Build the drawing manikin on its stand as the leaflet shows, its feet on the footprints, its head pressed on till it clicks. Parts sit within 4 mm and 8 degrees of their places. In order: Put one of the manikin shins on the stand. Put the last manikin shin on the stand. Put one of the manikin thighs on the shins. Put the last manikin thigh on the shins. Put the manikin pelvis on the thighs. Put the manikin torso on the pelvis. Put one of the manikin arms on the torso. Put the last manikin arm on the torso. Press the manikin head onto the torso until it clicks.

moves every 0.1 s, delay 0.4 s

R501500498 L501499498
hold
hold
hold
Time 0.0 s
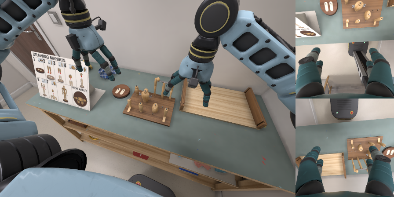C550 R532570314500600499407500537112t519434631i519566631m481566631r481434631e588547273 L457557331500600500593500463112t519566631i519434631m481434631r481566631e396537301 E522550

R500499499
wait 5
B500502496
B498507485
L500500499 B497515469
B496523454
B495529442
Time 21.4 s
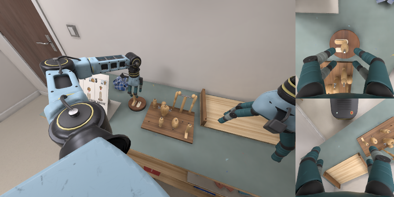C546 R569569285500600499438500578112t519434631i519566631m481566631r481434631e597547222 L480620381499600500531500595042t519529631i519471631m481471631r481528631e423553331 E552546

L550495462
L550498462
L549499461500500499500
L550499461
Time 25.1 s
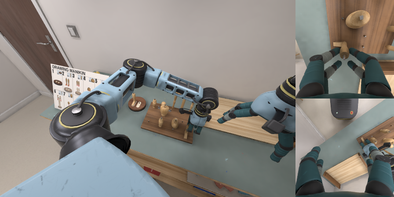C546 R569570285500600499438500578112t519434631i519566631m481566631r481434631e597546222 L557631323500600501532499595019t519517632i519482632m481485631r481514631e485560343 E552546

Li500525489m500512493r500487493
Lr500488494
Li500524489m500512494
hold
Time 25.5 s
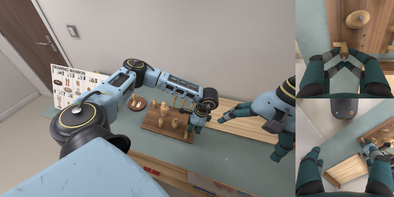C546 R569570285500600499438500578112t519434631i519566631m481566631r481434631e597546222 L557631323500600501532499595015t519514631i519483631m481494628r481506627e485560343 E552546

hold
L500498499
L500495498
L500490498
L500485498
L500478498
L500472498
L499464498
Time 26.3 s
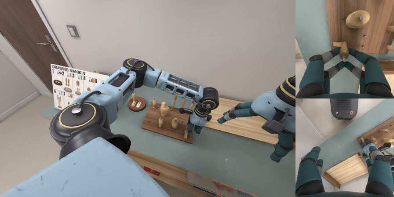C546 R569570285500600499438500578112t519434631i519566631m481566631r481434631e597546222 L557630323500600501532499595015t519514631i519483631m481495628r481506627e485560343 E552546

L499458498
L496452502
L490449507
L480453516
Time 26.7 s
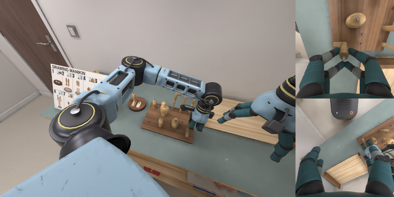C546 R569570285500600499438500578112t519434631i519566631m481566631r481434631e597546222 L557623323500600501532499595015t519514631i519483631m481495628r481506627e484558343 E552546

L470462524
L460476531
L455487534
L451496535t500486494m500511494r500489494
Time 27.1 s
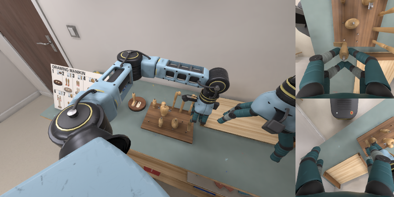C546 R569570285500600499438500578112t519434631i519566631m481566631r481434631e596546222 L555607324501600501532499595015t519514631i519483631m481495628r481506627e482552344 E552546

L450500536
L450501536
L450500536
L451499536
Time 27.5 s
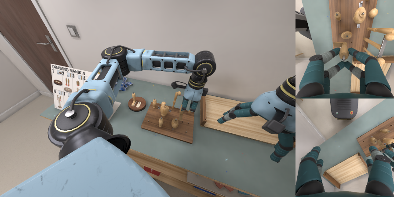C546 R569570285500600499438500578112t519434631i519566631m481566631r481434631e597546222 L543599334501600501532499595015t519514631i519483631m481495628r481506627e470549346 E552546

L452499536500499501500
L454500537
L454500537
L454500538500500501500
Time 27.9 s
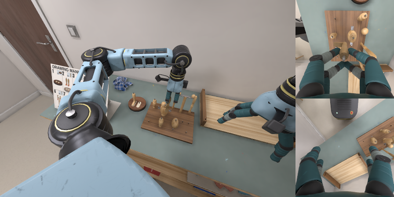C546 R569570285500600499438500578112t519434631i519566631m481566631r481434631e597546222 L527600346501600501532499595015t519514631i519483631m481495628r481506627e452550345 E552546

L453500537
L452500537
L452501535
L456510532
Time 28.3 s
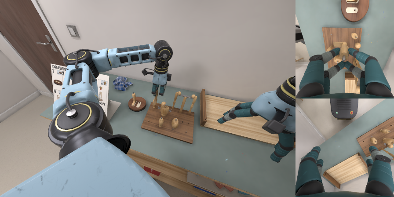C546 R569570285500600499438500578112t519434631i519566631m481566631r481434631e597546222 L512600359501600500532500595015t519514631i519483631m481495628r481506627e439551341 E552546

L462522527
L474534518
L486540510
L495540503
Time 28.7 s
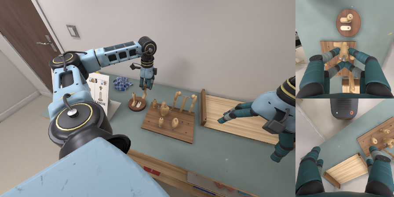C546 R569570285500600499438500578112t519434631i519566631m481566631r481434631e597546222 L496600372500600499532500595015t519514631i519483631m481495628r481506627e430551336 E552546

L499537499
L500531498
L500524498
L500517498
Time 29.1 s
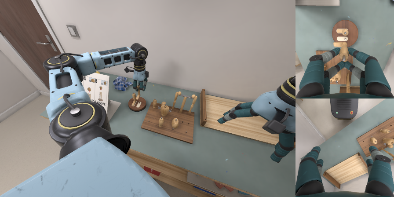C545 R570572288500600499438500579112t519434631i519566631m481566631r481434631e598549225 L490614382500600499533501595015t519514631i519483631m481495628r481506627e428554337 E552546

L500510498
L500505498
hold
hold
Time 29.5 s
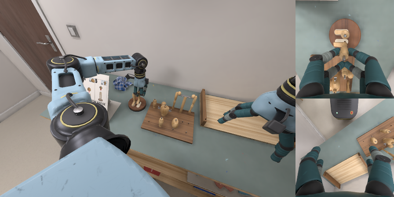C546 R569570285500600499438500578112t519434631i519566631m481566631r481434631e597546222 L488622378500600500532500595015t519514631i519483631m481495628r481506627e427553334 E552546

hold
L500500499
L499501500
L499502500
L499502499
L499502498
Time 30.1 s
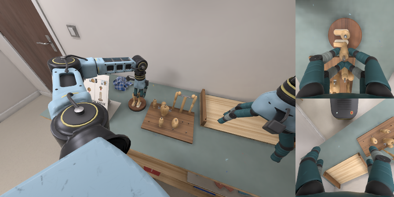C546 R569570285500600499438500578112t519434631i519566631m481566631r481434631e597546222 L488624378500600500532500595015t519514631i519483631m481495628r481506627e427553334 E552546

L500503498
L500503498
L500503499
L500503499
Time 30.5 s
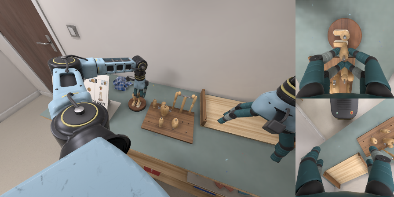C546 R569570285500600499438500578112t519434631i519566631m481566631r481434631e597546222 L488625378500600500532500595015t519514631i519483631m481495628r481506627e427553334 E552546

L499503499
L499503499
L500503499
L500503499
